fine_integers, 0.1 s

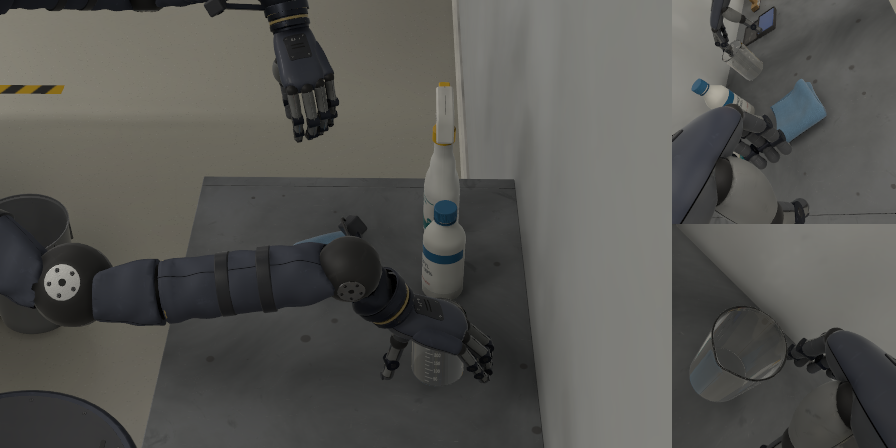R 780 -267 68, 0 1 -100, 98 19 0, 96, tips 15 -10 123, 21 103 125, 4 104 125, -12 104 121, -28 101 104. L 580 149 144, 0 0 -100, -37 93 0, 45, tips 15 -17 125, 21 -77 125, 4 -77 125, -12 -77 122, -28 -79 109. Camera 740 -1220 1108, -6 76 -65, 100 5 -3
78046,-26731,6828,-19918,-24204,-41,9600,1490,-1039,12345,2112,10314,12511,427,10415,12535,-1245,10388,12137,-2800,10079,10425,58006,14896,14366,-5852,30852,20,4490,1457,-1714,12459,2083,-7691,12522,370,-7716,12515,-1246,-7695,12198,-2774,-7908,10894

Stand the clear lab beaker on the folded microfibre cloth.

78608,-26511,6905,-19957,-24189,-48,9600,1499,-1046,12345,2110,10444,12462,433,10447,12531,-1238,10480,12119,-2850,10325,10331,58031,14921,14383,-5850,30854,17,4506,1466,-1695,12459,2080,-7695,12520,373,-7737,12511,-1243,-7699,12195,-2768,-7925,10893
